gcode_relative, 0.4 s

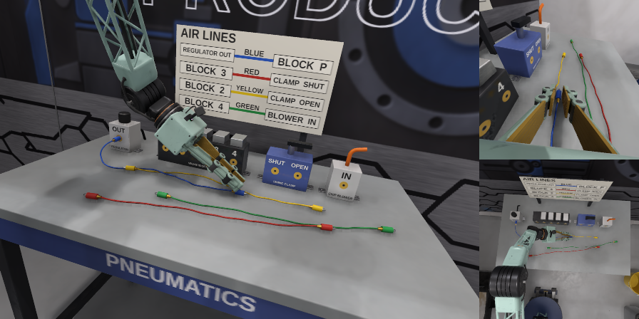R 919 -236 903, 7 -79 -61, -100 -8 0, 18. Camera 271 -383 1241, 90 20 -38, 26 -96 11

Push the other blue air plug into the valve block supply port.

G91 G1 X0.6 Y-1.3 Z-9.8 A-0.3 B0.3 C0.3 S17.8
